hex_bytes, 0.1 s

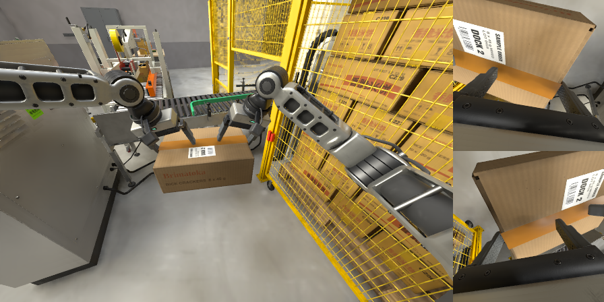R 28 277 418, -36 90 24, -92 -31 -22, 97. L -165 283 392, 22 92 33, -96 26 -6, 110. Base. Head -8 38. Camera 458, 0 62 79, 100 0 0

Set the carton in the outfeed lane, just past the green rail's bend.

8008008008008008002438008008008008008000008C28007FF800800
